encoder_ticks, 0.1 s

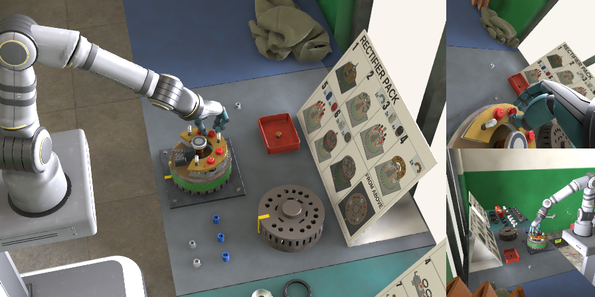R joints 110 -11 105 122 51 28 -58, 482 32 117, 0 0 -100, 96 27 0, 16, tips 13 25 104, 20 54 105, 5 54 105. Torso joints 495. Base. Camera 315 -1001 1279, 12 64 -76, 98 -21 -2
3303,1918,3239,3433,2633,2362,1389,16,13,25,104,20,54,105,5,54,105,495,0,0,2048

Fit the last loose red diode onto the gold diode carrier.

3303,1918,3239,3433,2633,2362,1389,8,13,29,104,20,50,105,5,49,105,495,0,0,2048
